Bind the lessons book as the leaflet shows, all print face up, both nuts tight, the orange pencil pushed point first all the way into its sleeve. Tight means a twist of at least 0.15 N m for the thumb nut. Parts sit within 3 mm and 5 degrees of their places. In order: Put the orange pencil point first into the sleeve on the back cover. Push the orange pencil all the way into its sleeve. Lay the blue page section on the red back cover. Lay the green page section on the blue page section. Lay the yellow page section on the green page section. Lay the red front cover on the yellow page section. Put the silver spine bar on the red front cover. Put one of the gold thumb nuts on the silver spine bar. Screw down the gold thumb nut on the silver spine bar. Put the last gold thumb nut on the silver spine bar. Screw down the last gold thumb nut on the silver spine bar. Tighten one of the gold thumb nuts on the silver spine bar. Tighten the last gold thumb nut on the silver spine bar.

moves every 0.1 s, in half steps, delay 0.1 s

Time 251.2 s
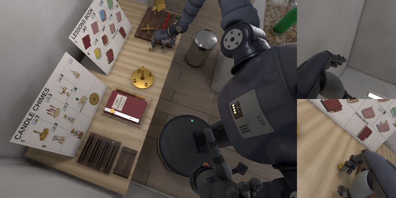C568 R525713424500600500405500532033t515523624i524571626m507571625r490540566l479540559e573590421 L537571252470430565489570570096t515512623i521394624m504394625r487393622l472396602e591683218

R482498506
hold
hold
hold
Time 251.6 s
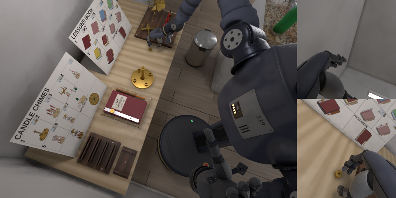C568 R521712425500600500405500532033t515523624i524571626m507571625r490540566l479540559e572590421 L537571252470430565489570570096t515512623i521394624m504394625r487393622l472396602e591683218

R491510501
R481520504
R472530506
R472534506
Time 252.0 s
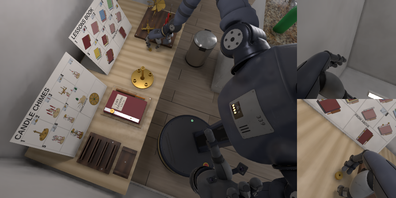C568 R518716426500600500405500532033t515523624i524571626m507571625r490540566l479540559e570594421 L537571252470430565489570570096t515512623i521394624m504394625r487393622l472396602e591683218

R482534503
R496530501t500504500i500495500m500496500
R502518499t500511500i500494500m500489500
Rt500511500i500494500
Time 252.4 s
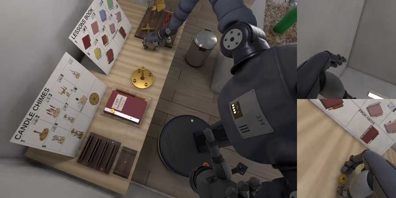C568 R516722426500600500405500532025t515526624i524567626m507567626r490540566l479540559e567600421 L537571252470430565489570570096t515512623i521394624m504394625r487393622l472396602e591683218

R503500498t500504500i500493500m500494500
Rt500505500m500497500
Rt501503499i500498499m500497499
Rt501509497i499497498m499496498r500501498l500500498
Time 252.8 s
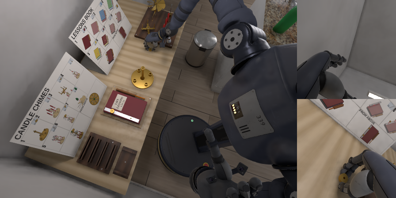C568 R516722426500600500405500532016t515530625i524562626m507561626r490540566l479540559e567600421 L537571252470430565489570570096t515512623i521394624m504394625r487393622l472396602e591683218

Rt501512496i499496498m499495497r500500497
R502500499t501510497r500500497l501500497
Ri499495499r500500497
Rr500500497l501501498
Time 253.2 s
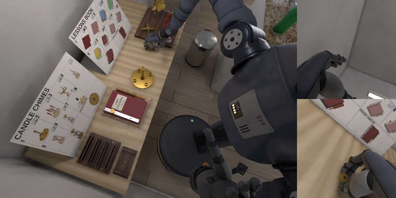C568 R516722426500600500405500532014t515532624i524563625m506560625r490540562l479540556e567600421 L537571252470430565489570570096t515512623i521394624m504394625r487393622l472396602e591683218

Rm500496499r500500497l500500498
R500492500
R500486500r500500497l500500498
R502476499
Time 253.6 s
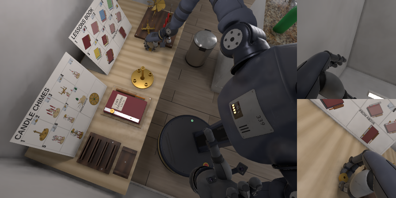C568 R516721426500600500405500532014t515532624i524563626m506560625r490540559l479540554e568599421 L537571252470430565489570570096t515512623i521394624m504394625r487393622l472396602e591683218

R504468492500498500500
R515458462505490504500t500509498i499494498m500495498r500501498l500501498
R524452431512482506500
R530454412513480508500
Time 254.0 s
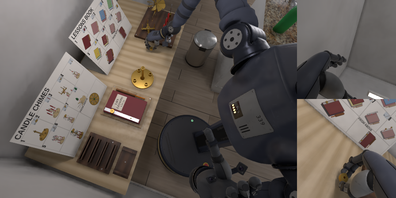C568 R519712418497600504403496526014t514531624i523563625m506560625r491541557l479541552e571591421 L537571252470430565489570570096t515512623i521394624m504394625r487393622l472396602e591683218

R530460404513480508500t501511497r499501499l500501499
R526470402512480506500r499502499
R519478400511478505500
R514484396510478503500
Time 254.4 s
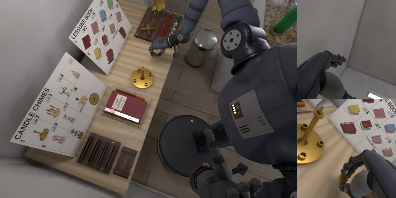C568 R524705398491599513401490510014t514532624i523562625m506560625r490542556l478542551e571589421 L537571252470430565489570570096t515512623i521394624m504394625r487393622l472396602e591683219

R511488393507480503500
R508496395507482503500
R503502394507482503500
R495504395504480499500
